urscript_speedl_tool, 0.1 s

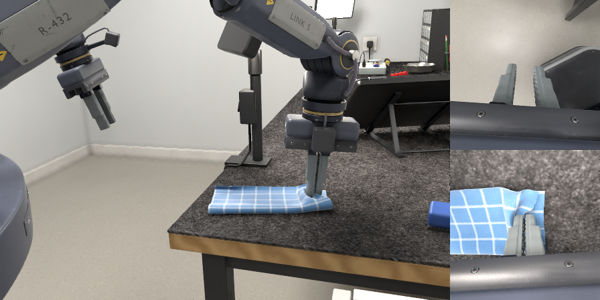R 136 277 652, -9 100 0, 99 9 -8, 2. L -254 184 837, 30 95 7, -12 11 -99, 21. Camera 297, -1 30 96, 100 5 0

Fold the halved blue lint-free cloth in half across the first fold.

speedl(in_tool([-0.001, -0.041, -0.062, 0.00, 0.00, 0.00]), a=5) # right
rq_move(245) # right
speedl(in_tool([0.000, 0.000, 0.000, 0.00, 0.00, 0.00]), a=5) # left
rq_move(205) # left
